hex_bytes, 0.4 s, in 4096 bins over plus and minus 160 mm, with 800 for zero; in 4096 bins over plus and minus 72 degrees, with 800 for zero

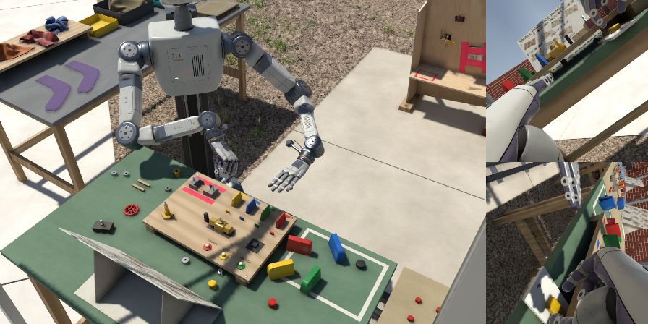R -105 1134 1228, -26 85 -45, 87 0 -50, 18, tips 15 24 125, 15 70 125, 6 44 74, -10 40 66, -21 39 59. L 122 1222 1242, -35 83 -43, 53 55 65, 96, tips 17 29 115, 27 -144 96, 4 -154 102, -18 -145 97, -38 -123 85. Base. Camera 2013, -2 65 76, 100 3 0

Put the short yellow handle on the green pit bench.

8097F885C800800800D118008008008008008008008008008008008008008008007FA800807800800800000800800800800800800800800800804823826800800800800800800
